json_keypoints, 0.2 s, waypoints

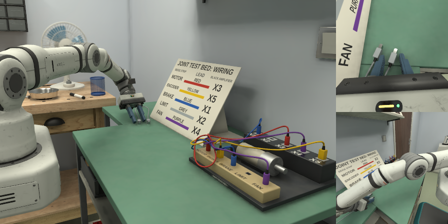R 547 436 17, 9 -70 -71, -99 -13 0, 35. Base. Camera 124 -710 372, 43 87 -26, 90 -44 1
{"arm": {"points": [536.2, 519.9, 101.7, 574.5, 439.6, 16.7, 520.3, 432.5, 16.5]}, "base": [0.0, 0.0, 0.000]}

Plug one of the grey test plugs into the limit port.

{"arm": {"points": [536.1, 519.8, 102.2, 557.3, 437.2, 17.1, 537.4, 434.6, 17.1]}, "base": [0.1, 0.0, 0.000]}
